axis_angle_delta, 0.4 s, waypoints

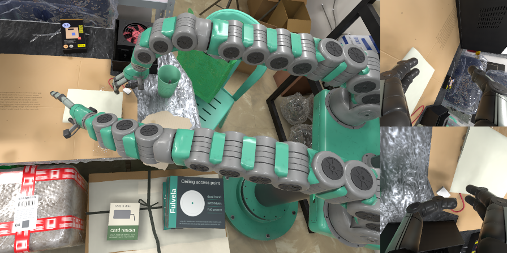R 900 -68 42, 20 13 -97, 81 54 24, 20, tips 0 13 118, 12 50 145, -12 50 145. L 1062 117 104, 80 -33 -50, 46 -19 87, 98, tips 0 58 146, 12 -57 147, -12 -57 147. Camera 703 454 948, -8 -44 -90, -95 -24 20

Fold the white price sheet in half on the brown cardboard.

right position: -0.5 1.6 6.6; rotation: -0.38 0.88 0.30 0.1; gripper: 11.0; thumb: 0.0 -7.8 2.7; index: 0.0 1.5 0.1; middle: 0.0 1.5 0.1
left position: -4.5 2.7 5.9; rotation: 0.00 0.91 0.42 0.3; gripper: 12.6; thumb: 0.0 1.6 0.0; index: 0.0 -1.7 0.0; middle: 0.0 -1.7 0.0
